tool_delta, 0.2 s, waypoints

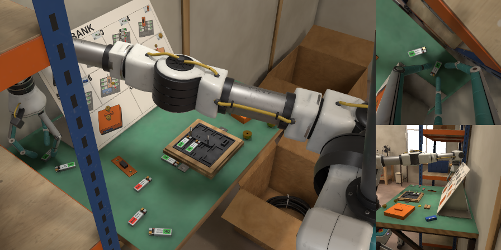R -377 709 708, -1 100 3, -90 -2 43, 40, tips 0 -26 200, 23 13 199, -23 13 200. Camera 1582, 0 66 75, 100 1 0

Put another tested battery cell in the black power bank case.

R497499507500500500501t500500500i500501500m500500500
